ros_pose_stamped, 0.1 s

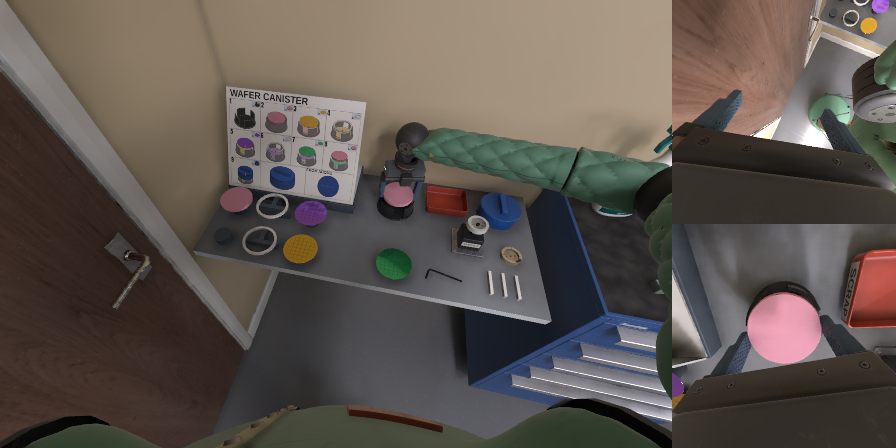R 786 -220 918, 7 0 -100, -2 -100 0, 95. L -9 453 1543, 47 19 -86, 0 -98 -22, 110. Base. Head -2 52. Camera 136 -5 1594, 62 -2 -79, -3 -100 0
right_pose: {position: {x: 0.7859, y: -0.2203, z: 0.9176}, orientation: {x: -0.999, y: 0.008, z: -0.035, w: 0.001}}
right_gripper: {position: 0.0953}
left_pose: {position: {x: -0.0085, y: 0.4530, z: 1.5429}, orientation: {x: -0.965, y: 0.028, z: -0.238, w: 0.106}}
left_gripper: {position: 0.1100}
base: {forward: 0.0000, left: 0.0000, turn_left: 0.000}
head: {pan: -0.030, tilt: 0.900}

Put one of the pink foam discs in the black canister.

right_pose: {position: {x: 0.7850, y: -0.2201, z: 0.9058}, orientation: {x: -0.999, y: 0.008, z: -0.035, w: 0.001}}
right_gripper: {position: 0.0950}
left_pose: {position: {x: -0.0089, y: 0.4528, z: 1.5430}, orientation: {x: -0.965, y: 0.028, z: -0.238, w: 0.106}}
